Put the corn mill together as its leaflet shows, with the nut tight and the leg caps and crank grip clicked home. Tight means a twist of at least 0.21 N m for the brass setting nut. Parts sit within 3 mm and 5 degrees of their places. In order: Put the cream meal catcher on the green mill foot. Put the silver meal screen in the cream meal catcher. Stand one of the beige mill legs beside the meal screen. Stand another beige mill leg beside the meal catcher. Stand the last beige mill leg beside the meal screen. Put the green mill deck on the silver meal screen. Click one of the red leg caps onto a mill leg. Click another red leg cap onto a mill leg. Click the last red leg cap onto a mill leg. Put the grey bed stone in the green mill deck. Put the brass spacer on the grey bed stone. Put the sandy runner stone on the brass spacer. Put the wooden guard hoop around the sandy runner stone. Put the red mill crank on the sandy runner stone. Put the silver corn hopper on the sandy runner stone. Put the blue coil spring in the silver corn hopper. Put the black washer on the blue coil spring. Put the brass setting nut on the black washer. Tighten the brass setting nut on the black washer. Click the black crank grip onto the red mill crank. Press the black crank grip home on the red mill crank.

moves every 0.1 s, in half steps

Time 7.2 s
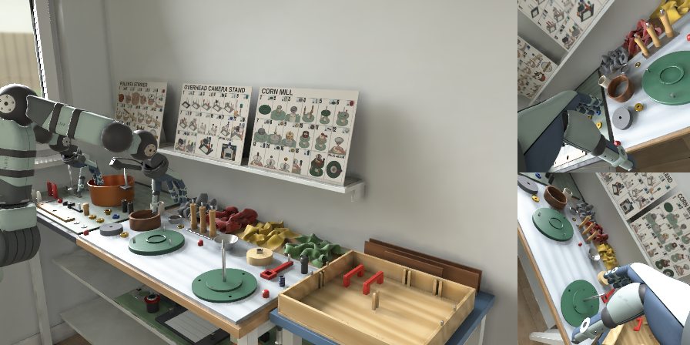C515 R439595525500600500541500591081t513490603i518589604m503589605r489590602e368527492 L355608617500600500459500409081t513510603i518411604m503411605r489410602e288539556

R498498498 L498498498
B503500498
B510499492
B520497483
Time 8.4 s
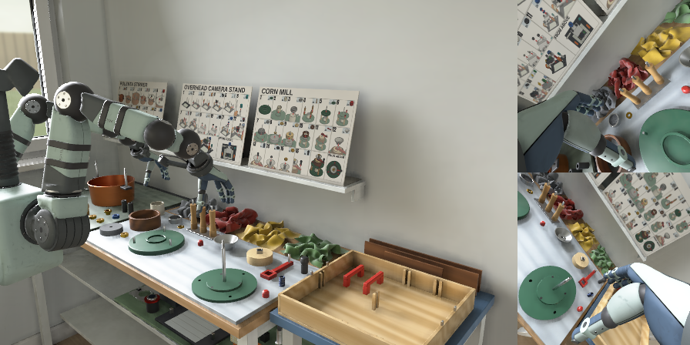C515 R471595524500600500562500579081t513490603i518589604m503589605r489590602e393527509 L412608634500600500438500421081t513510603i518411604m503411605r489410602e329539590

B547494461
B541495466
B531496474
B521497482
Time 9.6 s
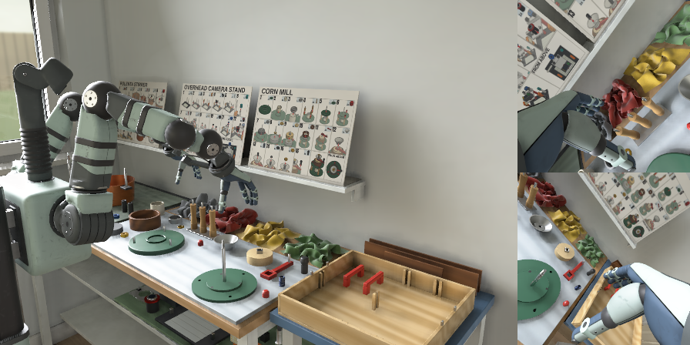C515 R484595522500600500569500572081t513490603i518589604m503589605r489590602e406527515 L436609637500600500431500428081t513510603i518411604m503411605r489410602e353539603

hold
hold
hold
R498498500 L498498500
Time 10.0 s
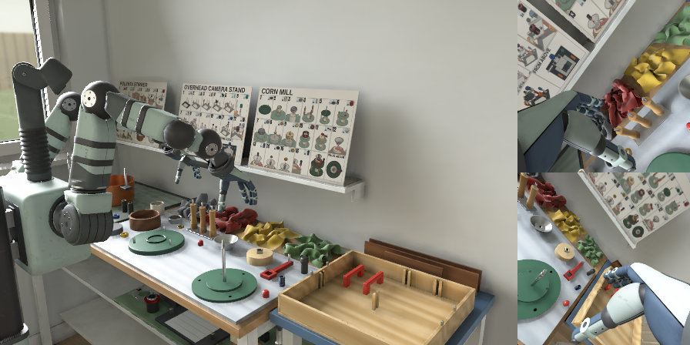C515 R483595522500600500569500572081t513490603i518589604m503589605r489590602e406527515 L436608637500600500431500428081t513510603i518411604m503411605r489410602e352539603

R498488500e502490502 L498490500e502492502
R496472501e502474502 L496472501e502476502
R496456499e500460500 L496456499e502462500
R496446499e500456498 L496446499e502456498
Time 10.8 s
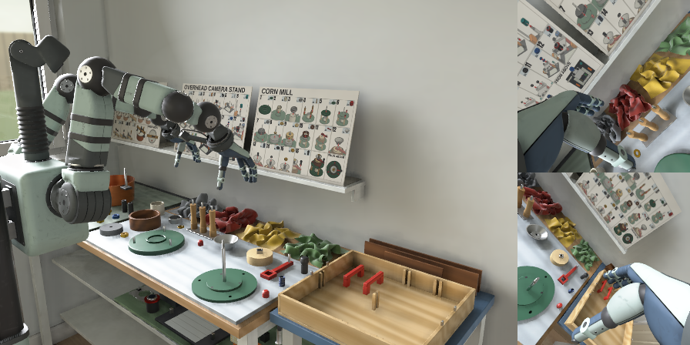C515 R483579522500600500569500572081t513490603i518589604m503589605r489590602e405513515 L436592637500600500431500428081t513510603i518411604m503411605r489410602e352525602

R498464500e507458503 L496466501e503460504
R496480501e507468505 L496480501e505472505
hold
hold
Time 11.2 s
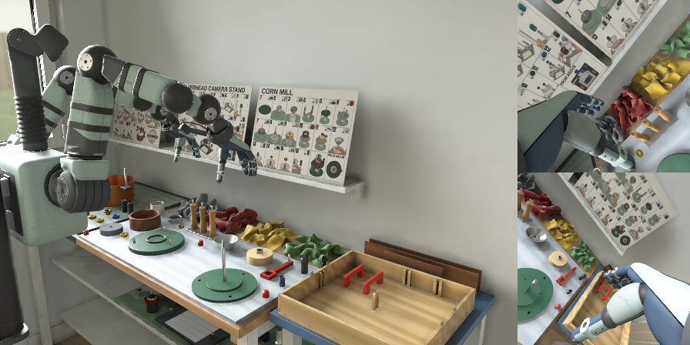C515 R483575522500600500569500572081t513490603i518589604m503589605r489590602e406506515 L436589637500600500431500428081t513510603i518411604m503411605r489410602e353518603

hold
hold
R496496499 L496496499
hold
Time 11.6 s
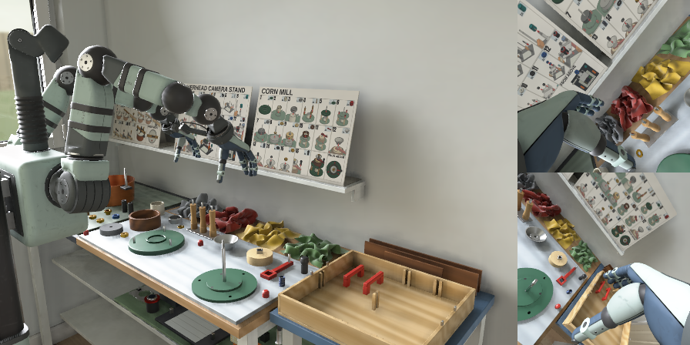C515 R483575522500600500569500572081t513490603i518589604m503589605r489590602e406507515 L436588637500600500431500428081t513510603i518411604m503411605r489410602e352519603

Li501500500r500511501
Lm501500500r500539494
Li502500500m502500500r501552474
Lr502542458
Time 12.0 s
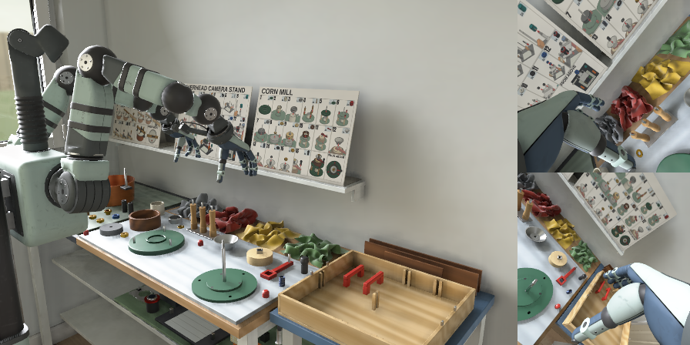C515 R483575522500600500569500572081t513490603i518589604m503589605r489590602e406507515 L436588637500600500431500428081t513510603i519411604m505411605r490456588e352519603

Lr502520460
hold
hold
L489504510r500500497
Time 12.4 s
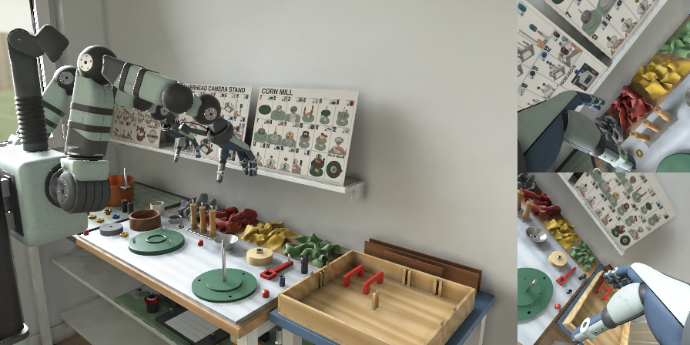C515 R483575522500600500569500572081t513490603i518589604m503589605r489590602e406507515 L436588637500600500431500428081t513511603i520411604m505411605r492466557e352519603

L481510519500498500500
L471516533500496500500
L463520545500494500500
L453526558500492500500
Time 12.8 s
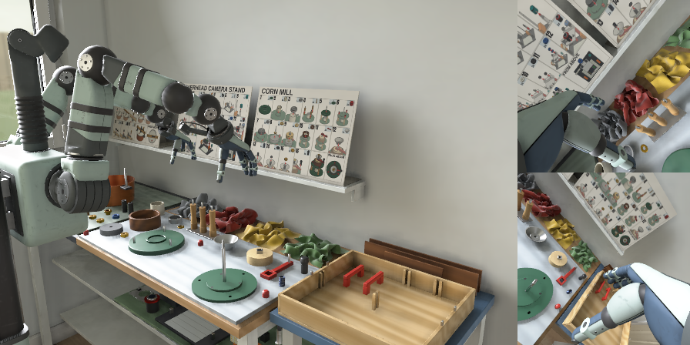C515 R483575522500600500569500572081t513490603i518589604m503589605r489590602e406507515 L430592645500600500433500426081t513511603i520411604m505411605r492466556e350519606

L444532568500492500500
L443534570500492498500
L443536570500492498500
L445538570500492500500
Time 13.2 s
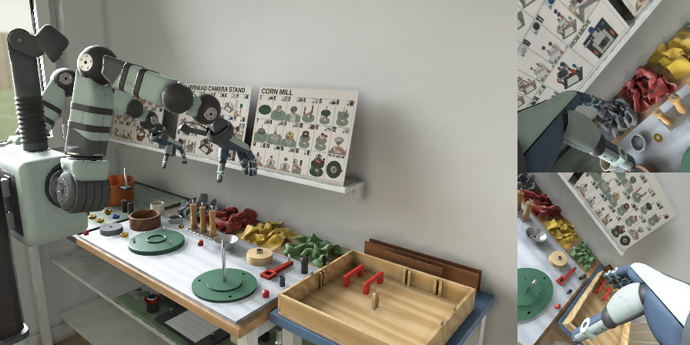C515 R483575522500600500569500572081t513490603i518589604m503589605r489590602e406507515 L419600659500600499437500422081t513511603i520411604m505411605r492466556e344520615

L445538570502490500500
L445540570502490500500
L448542565500492500500
L452546565500492500500
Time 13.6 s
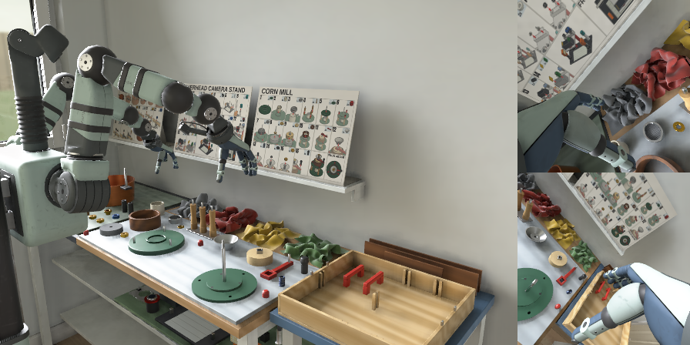C515 R483575522500600500569500572081t513490603i518589604m503589605r489590602e406507515 L409609674500600500443500418081t513511603i520411604m505411605r492466556e340524623

L451552563500492500500t500499500i500501500m500501500
L455556560502492500500
L458560555502494500500i500502501m500502500
L462568555500494500500t500499501m500502500
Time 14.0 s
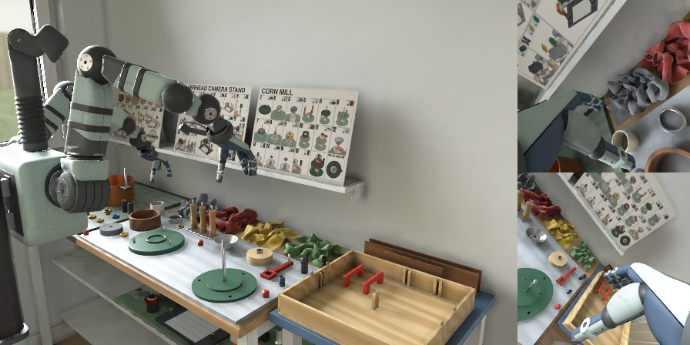C515 R483575522500600500569500572081t513490603i518589604m503589605r489590602e406507515 L400621686500600500447500415081t513509603i520412605m505412605r492466556e338531631

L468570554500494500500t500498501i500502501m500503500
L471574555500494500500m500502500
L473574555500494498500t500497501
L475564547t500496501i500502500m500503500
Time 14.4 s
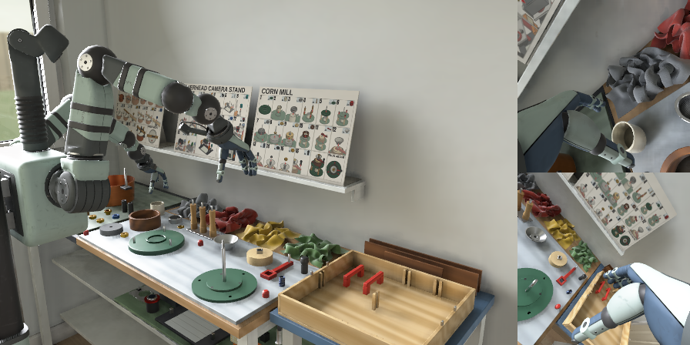C515 R483575522500600500569500572081t513490603i518589604m503589605r489590602e406507515 L394637698500600499451500413081t513507604i520414605m505414605r492466556e339543639

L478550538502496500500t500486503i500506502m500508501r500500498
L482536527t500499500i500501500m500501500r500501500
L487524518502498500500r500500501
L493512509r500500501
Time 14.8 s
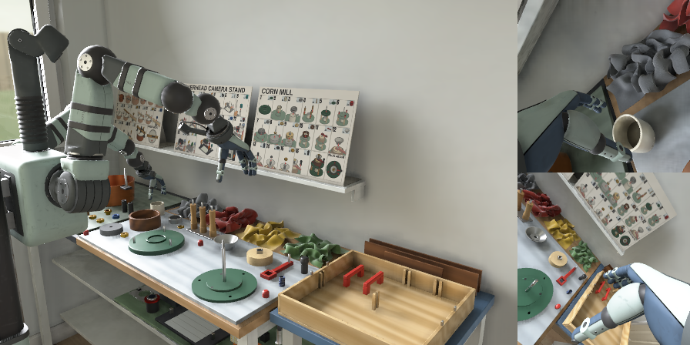C515 R483575522500600500569500572081t513490603i518589604m503589605r489590602e406507515 L391644704500600500452500412075t513504605i520416606m505416605r492466556e340550643

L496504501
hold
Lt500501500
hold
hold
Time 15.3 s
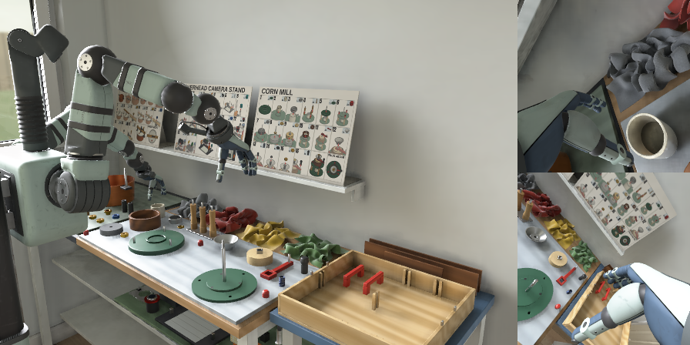C515 R483575522500600500569500572081t513490603i518589604m503589605r489590602e406507515 L391644704500600500452500412078t513506605i520416606m505416605r492466556e340551643

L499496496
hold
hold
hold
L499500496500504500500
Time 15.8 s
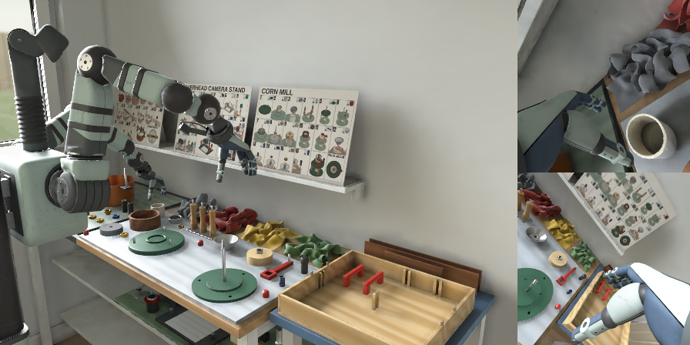C515 R483575522500600500569500572081t513490603i518589604m503589605r489590602e406507515 L391644704500600500452500412078t513506605i520416606m505416605r492466556e340550643

L499500492500508500500
L500502490500514500500
L500502486500518500500i500499500
L501506484500524500500i500500499
